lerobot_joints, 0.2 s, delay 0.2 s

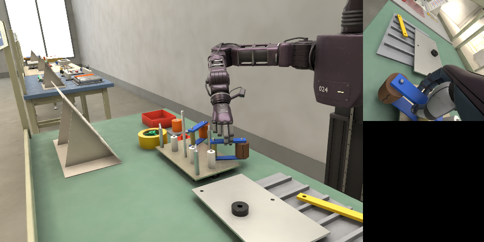R joints 94 57 -105 116 89 -41 -3, 454 -114 92, -1 1 -100, 49 87 0, 22, tips 13 22 105, 20 56 106, 5 56 106, -8 34 56, -18 33 50. Torso joints 661. Base. Camera 968 614 445, -42 -86 -30, -89 46 -7
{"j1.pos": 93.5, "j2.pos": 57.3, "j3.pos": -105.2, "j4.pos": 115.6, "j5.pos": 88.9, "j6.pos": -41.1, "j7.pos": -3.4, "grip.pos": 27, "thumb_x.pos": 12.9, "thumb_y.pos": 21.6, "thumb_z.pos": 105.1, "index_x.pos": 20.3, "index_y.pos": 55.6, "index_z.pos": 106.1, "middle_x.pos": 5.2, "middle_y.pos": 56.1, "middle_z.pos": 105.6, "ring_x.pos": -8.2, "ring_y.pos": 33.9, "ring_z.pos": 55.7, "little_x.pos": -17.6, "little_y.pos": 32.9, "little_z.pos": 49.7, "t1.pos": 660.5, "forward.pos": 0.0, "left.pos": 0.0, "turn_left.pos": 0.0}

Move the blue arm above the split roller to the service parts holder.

{"j1.pos": 93.7, "j2.pos": 57.4, "j3.pos": -105.1, "j4.pos": 115.7, "j5.pos": 89.0, "j6.pos": -41.3, "j7.pos": -3.5, "grip.pos": 5, "thumb_x.pos": 14.9, "thumb_y.pos": 43.9, "thumb_z.pos": 97.2, "index_x.pos": 18.1, "index_y.pos": 42.5, "index_z.pos": 101.9, "middle_x.pos": 5.3, "middle_y.pos": 45.6, "middle_z.pos": 101.0, "ring_x.pos": -8.2, "ring_y.pos": 33.9, "ring_z.pos": 53.7, "little_x.pos": -17.6, "little_y.pos": 32.9, "little_z.pos": 48.2, "t1.pos": 660.5, "forward.pos": 0.1, "left.pos": 0.0, "turn_left.pos": 0.0}
